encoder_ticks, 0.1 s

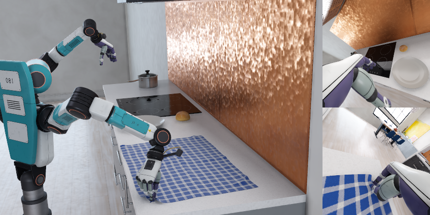R joints 49 128 -87 89 93 -83 137, -15 -734 923, 0 -1 -100, -99 -11 0, 0, tips 16 44 120, 17 58 122, 7 32 71, -8 28 65, -17 31 57. L joints 128 4 -70 61 76 -105 54, 560 -54 1314, 0 0 -100, -100 0 0, 93, tips 15 10 122, 21 -103 119, 4 -105 123, -13 -106 119, -28 -102 98. Torso joints 335. Camera -1073 -1524 1615, 79 55 -26, 56 -83 -5
2604,3508,1056,3063,3107,1107,3602,0,16,44,120,17,58,122,7,32,71,-8,28,65,-17,31,57,3507,2096,1251,2739,2914,857,2662,93,15,10,122,21,-103,119,4,-105,123,-13,-106,119,-28,-102,98,335

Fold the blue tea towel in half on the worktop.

2603,3507,1056,3062,3108,1107,3601,0,19,69,106,22,30,108,7,32,70,-9,28,63,-16,31,58,3507,2095,1251,2738,2914,856,2662,93,15,10,122,21,-103,119,4,-105,123,-13,-106,119,-28,-102,98,335
